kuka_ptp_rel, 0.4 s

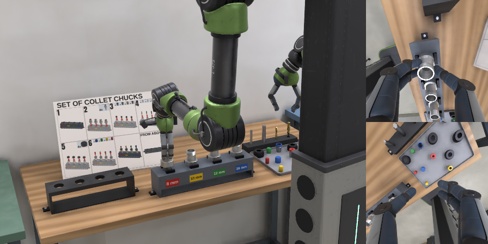R joints 24 -4 115 38 -96 117, 446 -307 1053, 0 0 -100, -66 -75 0, 43, tips 0 -31 146, 12 29 147, -12 29 147. L joints -4 -2 99 13 -60 159, 512 169 964, -2 1 -100, 93 -38 -2, 22, tips 0 20 145, 12 -18 146, -12 -20 146. Torso joints 821. Base. Camera -957 954 1690, 81 -47 -35, -51 -86 -3

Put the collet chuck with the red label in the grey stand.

R: GRIP(43.0)
L: PTP_REL {A1 -0.03, A2 -0.02, A3 -1.54, A4 0.19, A5 1.53, A6 -0.37}
L: GRIP(6.9)
